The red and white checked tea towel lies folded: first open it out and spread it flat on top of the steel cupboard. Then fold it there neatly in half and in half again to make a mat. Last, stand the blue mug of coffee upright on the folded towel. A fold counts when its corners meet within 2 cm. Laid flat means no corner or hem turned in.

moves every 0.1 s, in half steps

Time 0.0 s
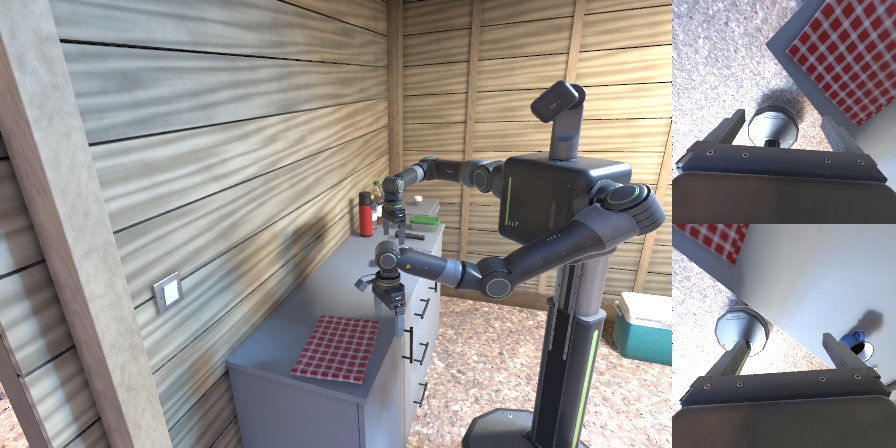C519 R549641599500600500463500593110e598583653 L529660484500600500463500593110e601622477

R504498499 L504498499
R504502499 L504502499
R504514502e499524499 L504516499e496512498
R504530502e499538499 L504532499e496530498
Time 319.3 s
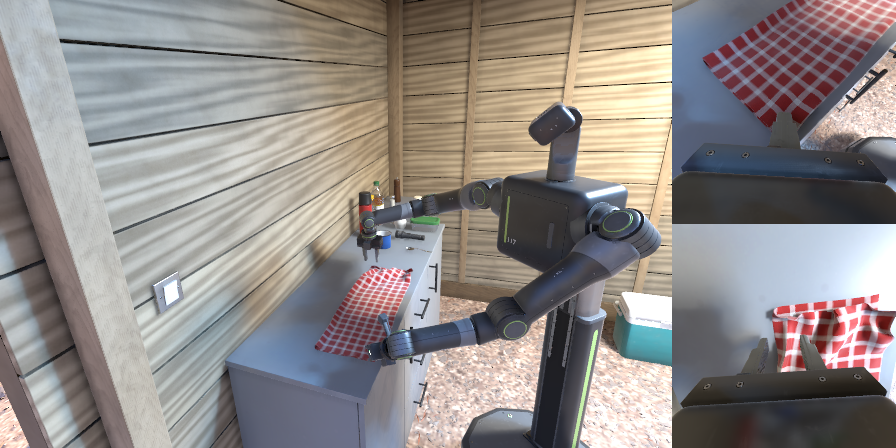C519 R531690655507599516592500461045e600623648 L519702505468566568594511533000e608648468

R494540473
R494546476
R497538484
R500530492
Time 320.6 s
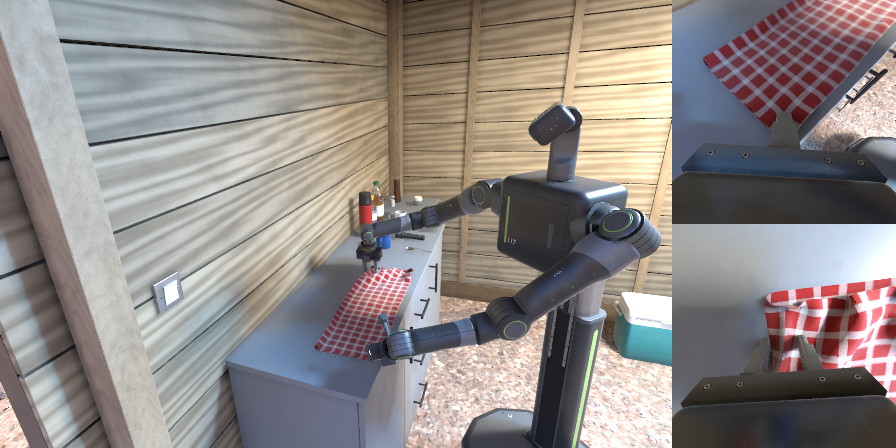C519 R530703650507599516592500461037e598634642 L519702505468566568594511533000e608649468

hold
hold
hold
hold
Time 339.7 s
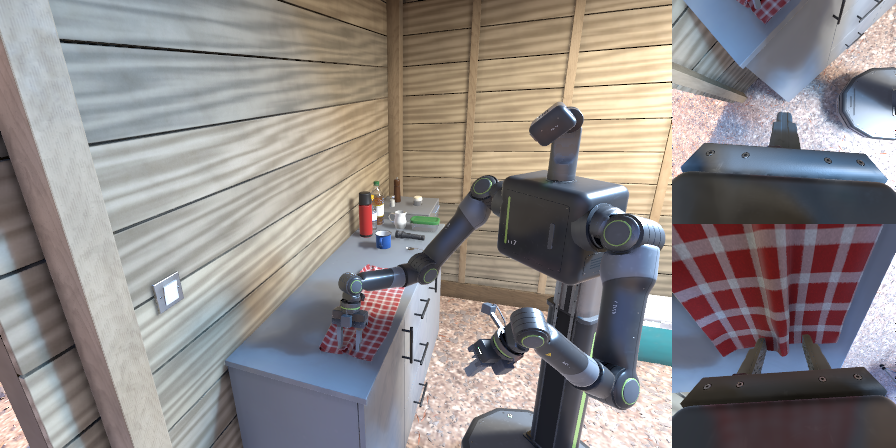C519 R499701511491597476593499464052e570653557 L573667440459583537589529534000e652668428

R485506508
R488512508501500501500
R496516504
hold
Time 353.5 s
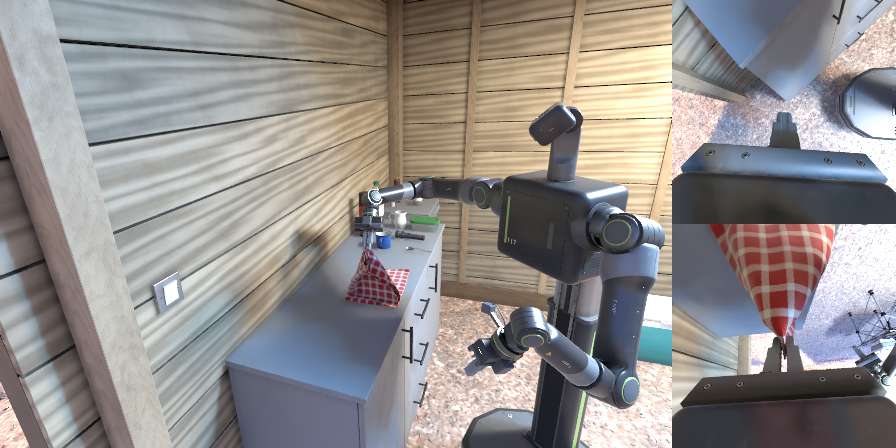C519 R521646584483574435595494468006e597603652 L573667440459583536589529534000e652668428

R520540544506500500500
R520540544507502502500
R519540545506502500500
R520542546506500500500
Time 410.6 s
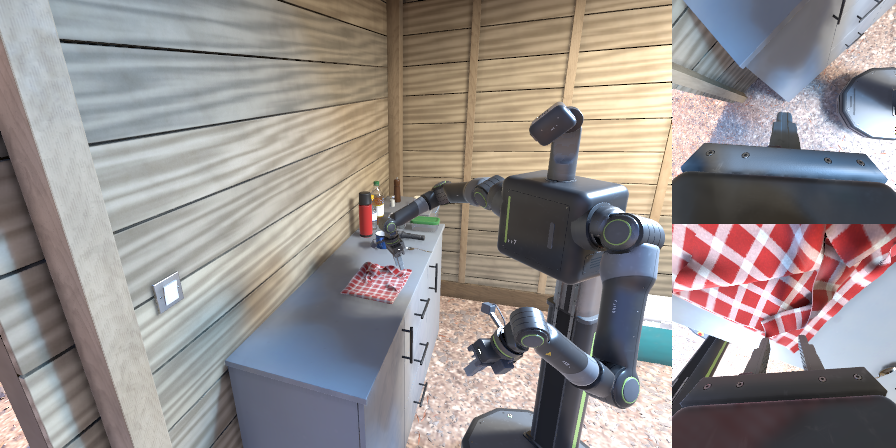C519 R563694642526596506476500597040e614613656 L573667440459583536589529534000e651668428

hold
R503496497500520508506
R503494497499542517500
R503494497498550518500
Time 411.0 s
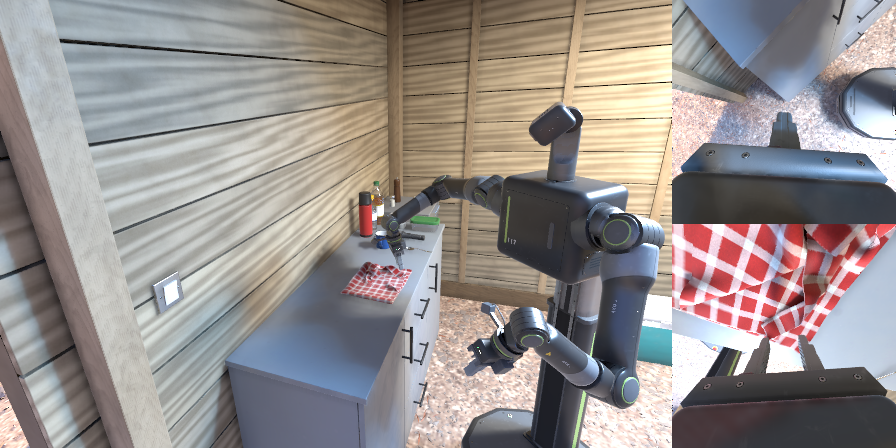C519 R563693642519598501497499600041e615607658 L573667440459583537589529534000e651668428

R503494497495552518500
R500496497493552517500
R500496497492552515500
R502496496491552514500
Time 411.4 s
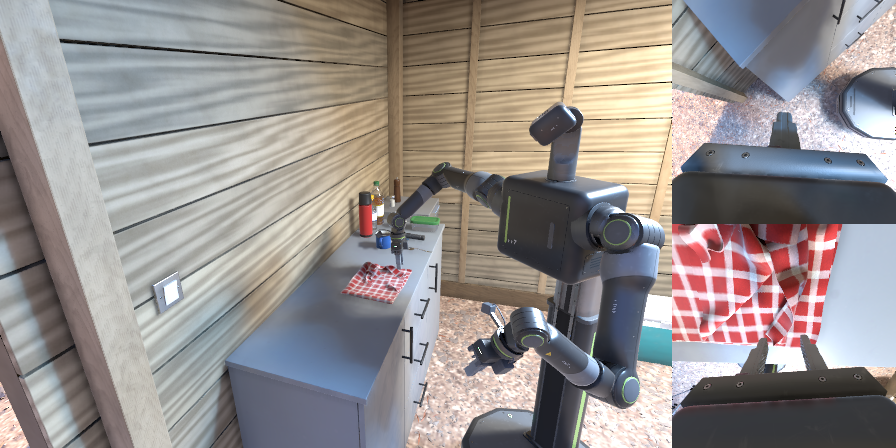C519 R562693641505599491537506593046e615593659 L573667440459583536589529534000e652668428

R502496496488550514500
R503498497487550512500
R503498497484550509500
R502498496483550508500
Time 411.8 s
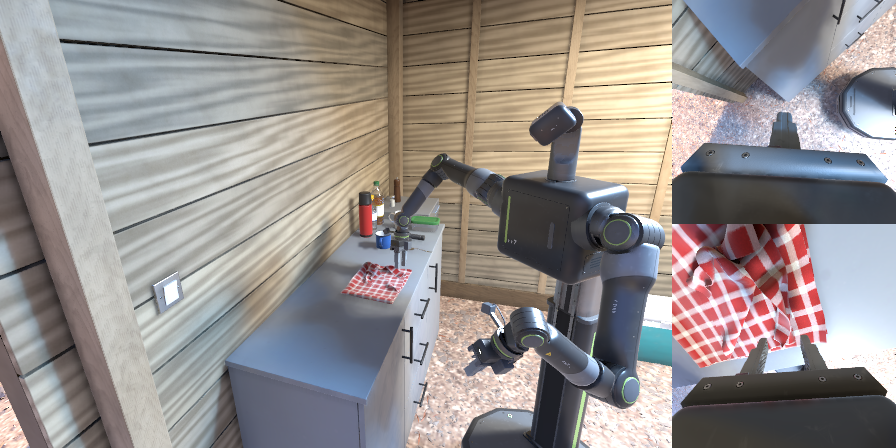C519 R562693641491598481568520570046e614583659 L573667440459583537589529534000e651668428

R501500499483550508500
R503500497481548506500
R503500497480546505500
R503498500487528504500
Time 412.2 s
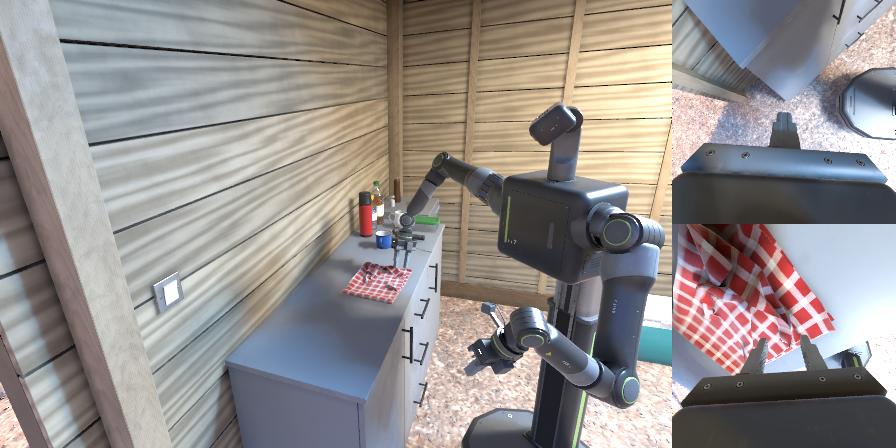C519 R562694641479594473587530539046e615582659 L573667440459583537589529534000e651668428

hold
hold
hold
R499512493501500501500
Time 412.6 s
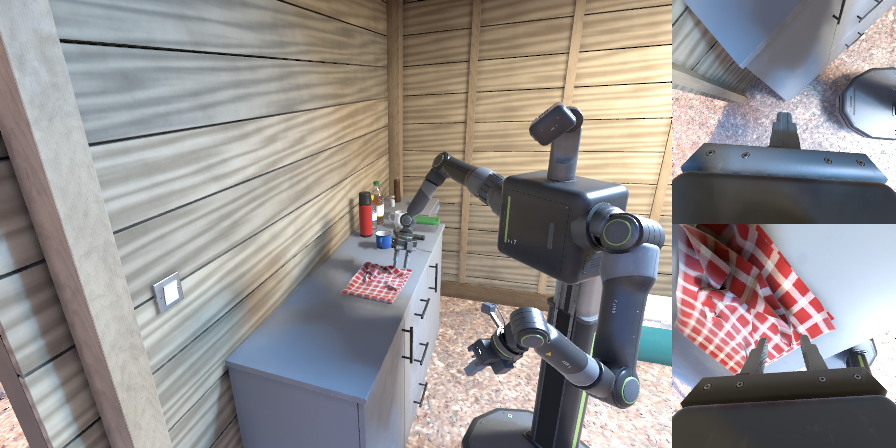C519 R562694640479594472587531538046e616582659 L573667440459583537589529534000e651668428

R498526489503500503500
R496526490504502504500
R496520493
R497512494501500501500
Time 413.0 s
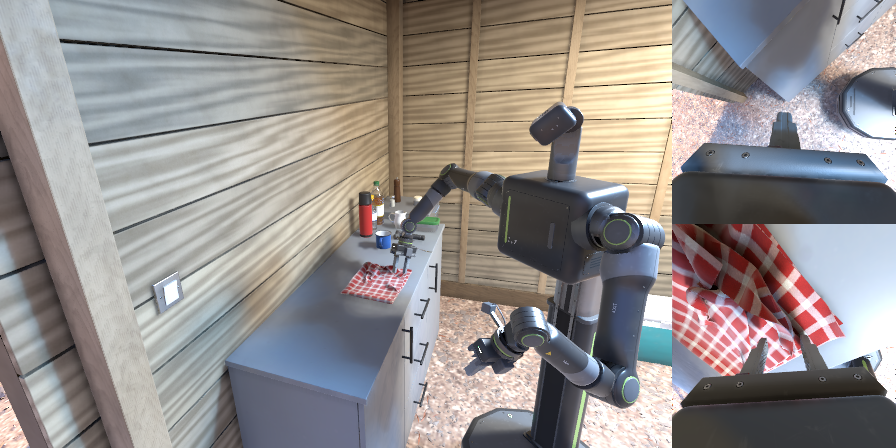C519 R561700639477594474587532538046e624595661 L573667440459583536589529534000e651668428

hold
hold
hold
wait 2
R503498500501500501460
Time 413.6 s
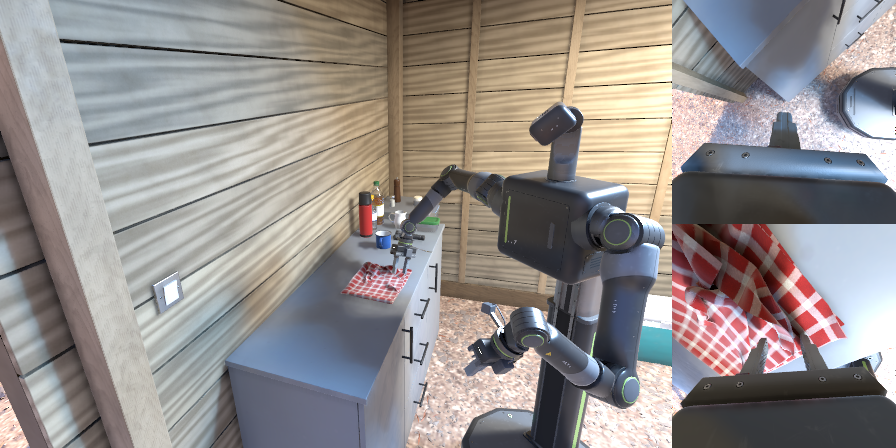C519 R560700638476594474587532538046e625597661 L573667440459583536589529534000e651668428

R503498500501500501460
R501496499500500500460
hold
hold
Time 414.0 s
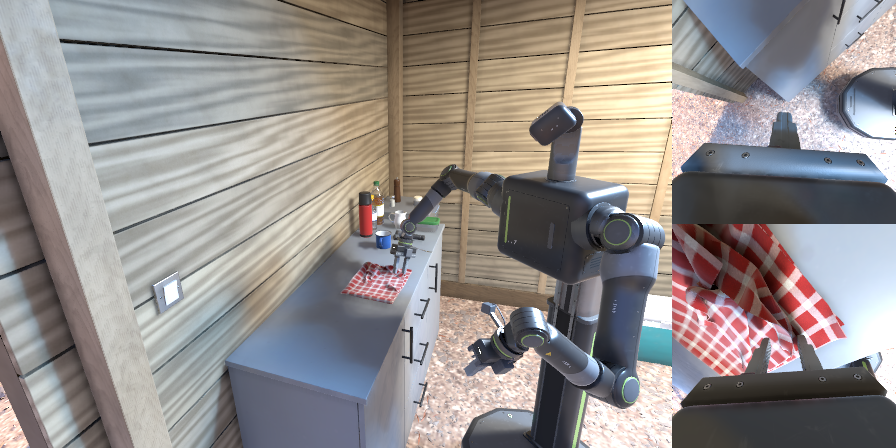C519 R560700638476594475587532538031e624596661 L573667440459583536589529534000e651668428

R503498500500500500469
hold
hold
hold
hold
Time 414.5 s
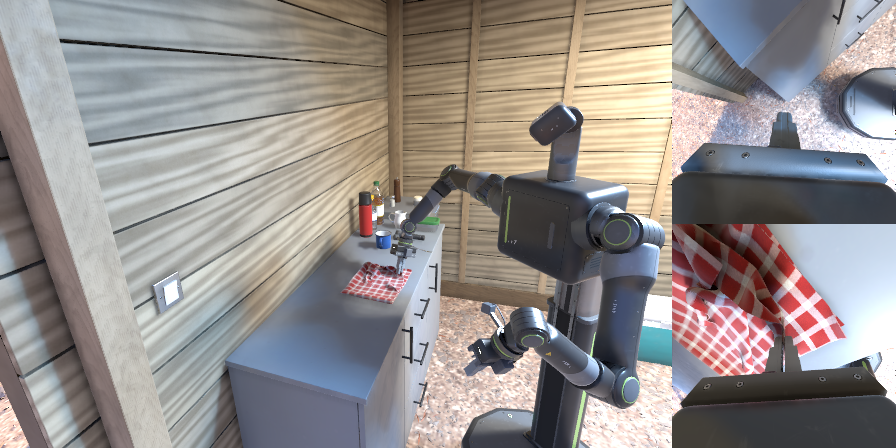C519 R560700639476594475587532538003e624596661 L573667440459583537589529534000e651668428

R511492506496488504500
R516488515492476510500
R519488521492470512500
R517490519491468514500
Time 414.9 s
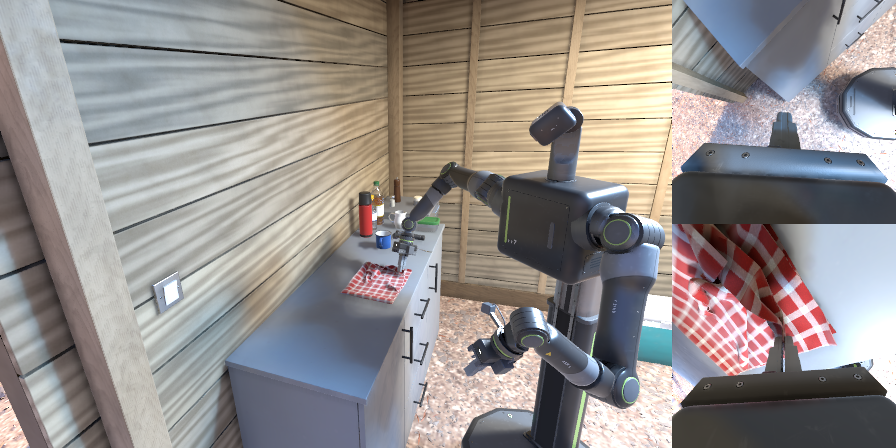C519 R563699641476591467578539549003e625593661 L573667440459583537589529534000e651668428

R516492518488466516500
R516494518489466518500
R515496516491468519500
R516498515491468519500
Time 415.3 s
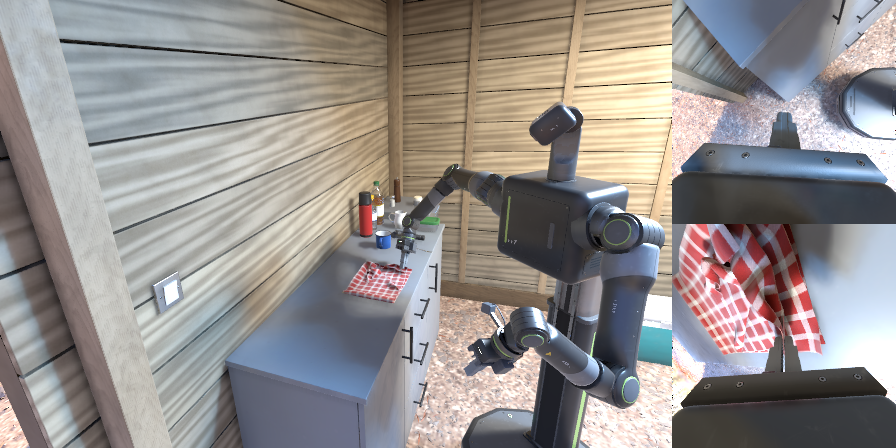C519 R566698646474584453558552562003e628597661 L573667440459583537589529534000e651668428

R518500516489468521500
R520502519489470521500
R519502518492476518500
R516502515495482515500
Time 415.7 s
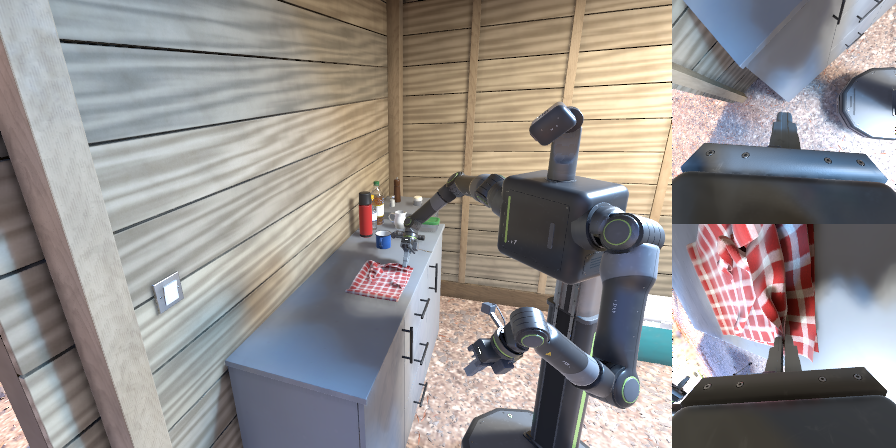C519 R569698650474576441535565568003e632606660 L573667440459583536589529534000e651668428

R512500508497488508500
hold
hold
hold
R503498500
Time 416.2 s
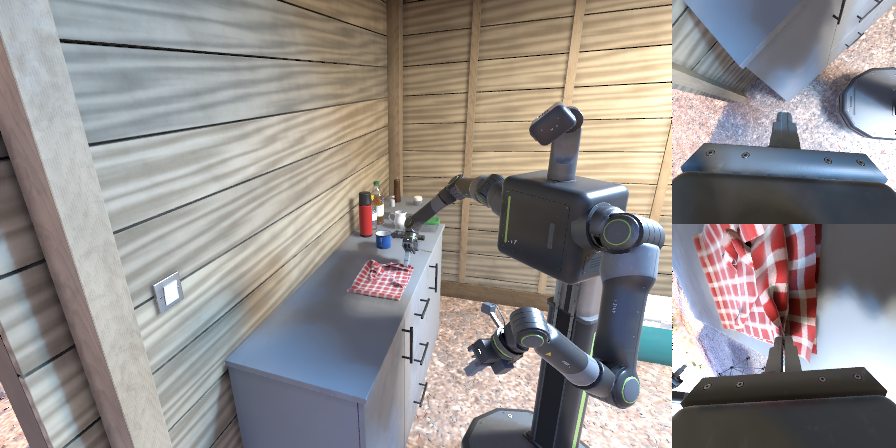C519 R570699651474574438529567568003e633608660 L573667440459583536589529534000e651668427

hold
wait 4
R501504499501500501510
R501510499
hold
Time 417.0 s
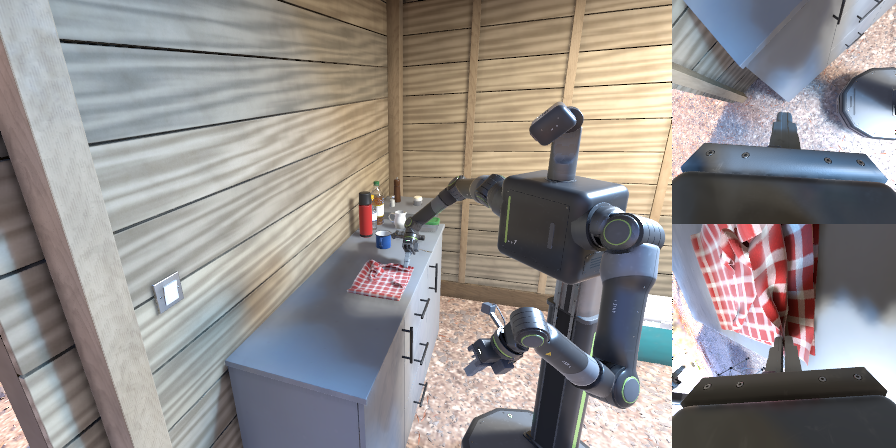C519 R570700651474575439529567569003e633610660 L573667440459583537589529534000e651668428

hold
R504498499500500500500
hold
R504494502
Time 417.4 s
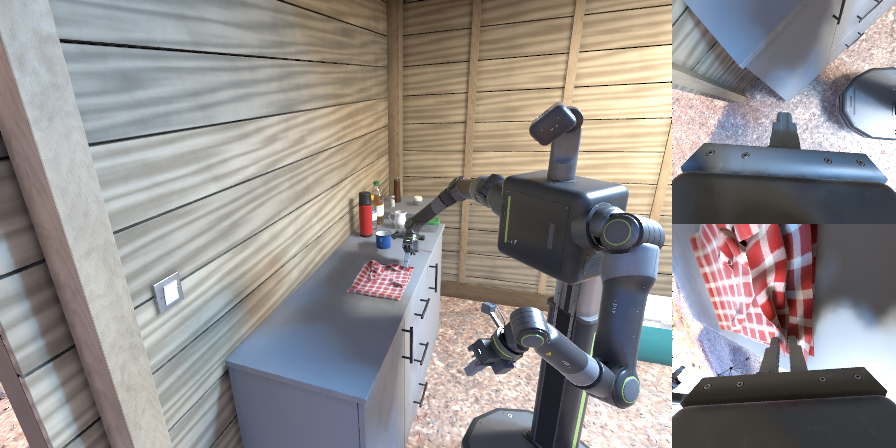C519 R570700651474575439529567569013e633610660 L573667440459583537589529534000e651668428

R504490504
hold
R503496500
hold
hold
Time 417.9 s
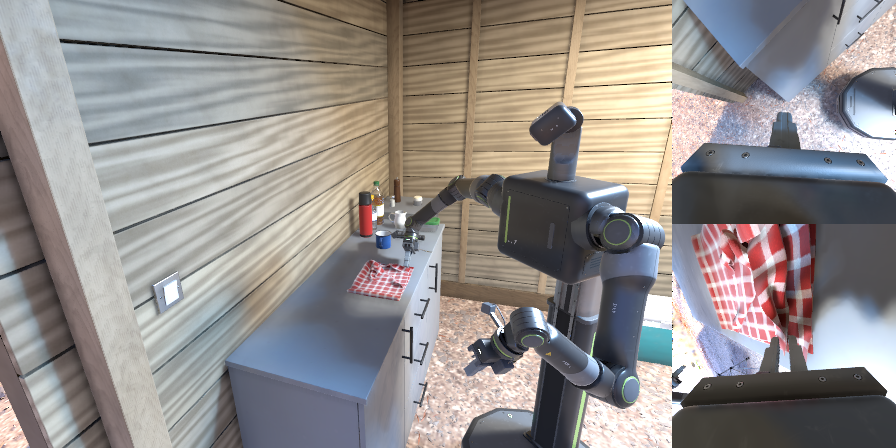C519 R571699652474575439529567569013e633609660 L573667440459583537589529534000e651668428

R506484500507500493505
R507472499519498485500
R503476489532496476500
R502488479543494467500
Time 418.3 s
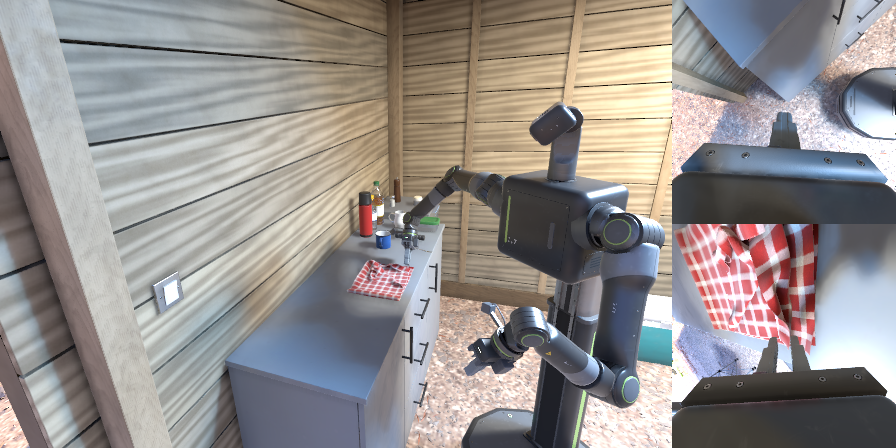C519 R571696651483585450535553578018e628595661 L573667440459583536589529534000e651668428

R500494476546494464500
R500496479543494467500
R500500479540496467500
R501506480541496468500
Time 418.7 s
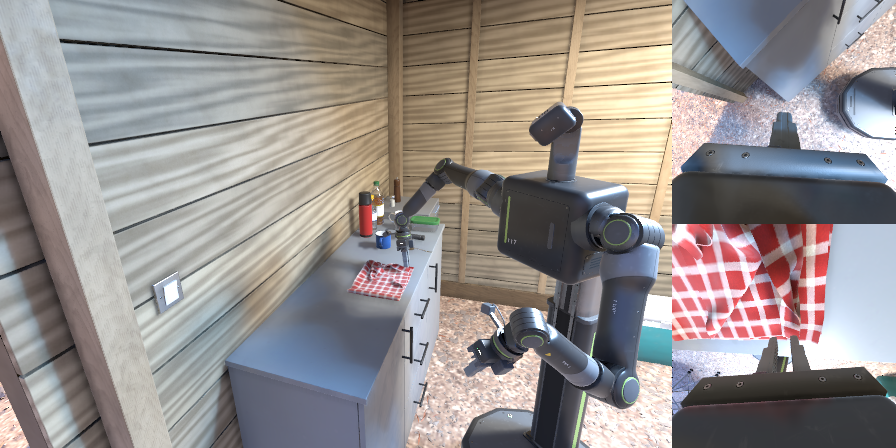C519 R571695646510597480540514591018e618591660 L573667440459584537589529534000e651668428

R498504489534498478500
R497500497516500491500
hold
R504498499
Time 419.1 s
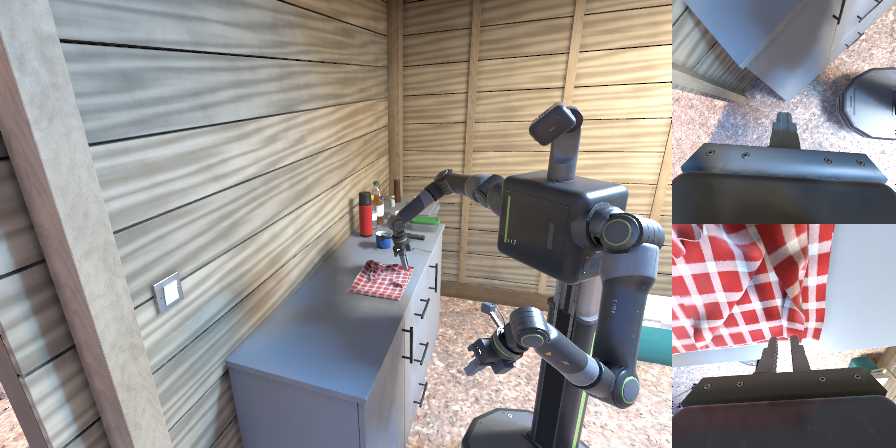C519 R570696644520598495539497592018e618601659 L573667440459583536589529534000e651668428

hold
R501504499
R500516500
R500524500
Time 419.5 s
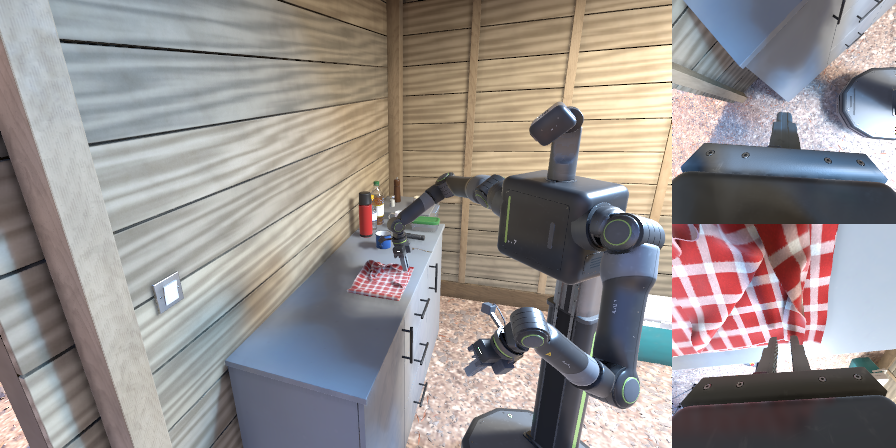C519 R570699644520598495539497592018e619605659 L573667440459583536589529534000e652668428

R501522501
R500518500
R501516499
R503510497
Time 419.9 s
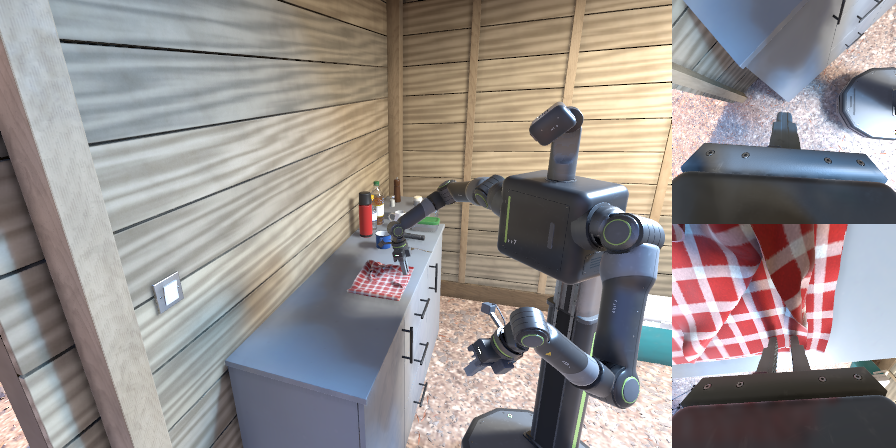C519 R569703645520598495539497592018e621612658 L573667440459583537589529534000e651668428

R504504499
hold
hold
hold
R508502509497500500540
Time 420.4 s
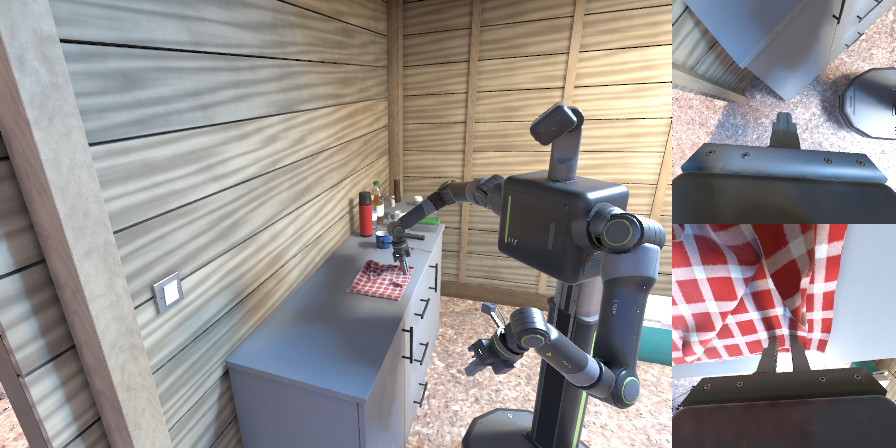C519 R569703645520598495539497592017e621613658 L573667440459583537589529534000e651668428

R512502519496500501540
R513504523496500501540
R514502525497500503540
R514502525499500501540
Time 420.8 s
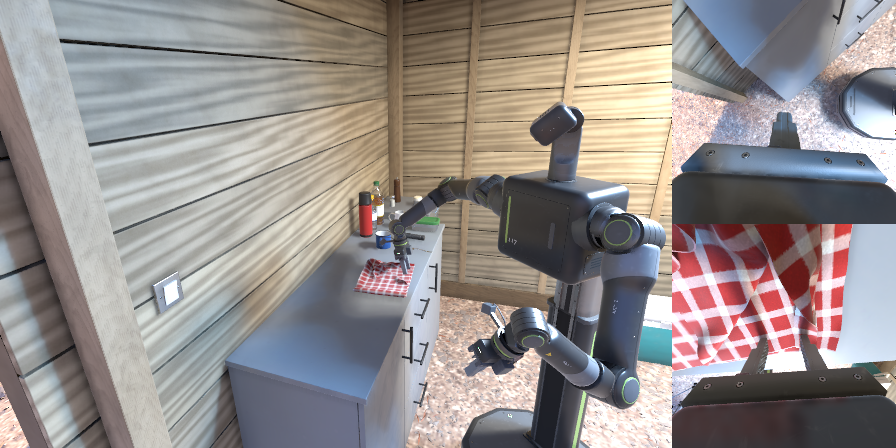C519 R572703650519598493539499592053e622609659 L573667440459583537589529534000e651668428

R513504523499500501532
R511502515
hold
hold
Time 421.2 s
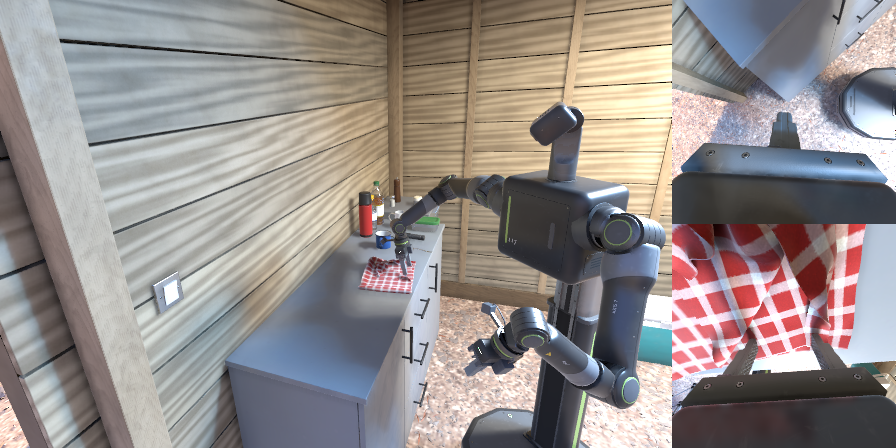C519 R573703652519598493539499592077e622607659 L573667440459583537589529534000e651668428

hold
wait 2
R503504500501500499500
R503504500503500497500
hold
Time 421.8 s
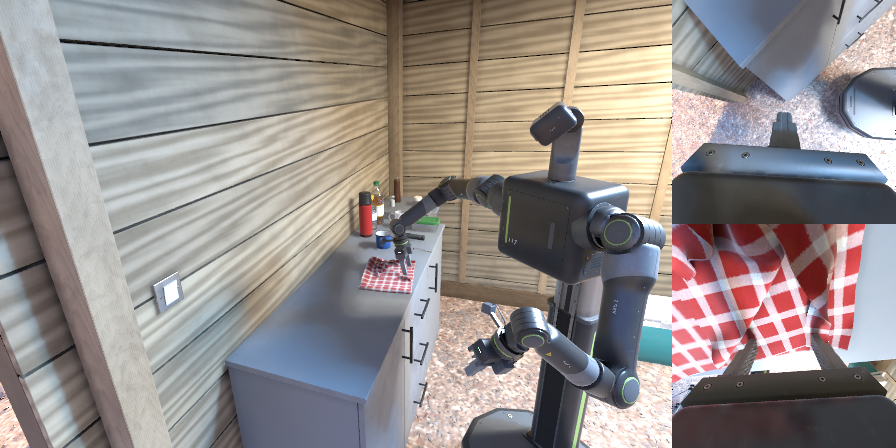C519 R573703652520598494539497592077e622608659 L573667440459583537589529534000e651668428

hold
hold
R507504507500500500520
R509504513
R511504512
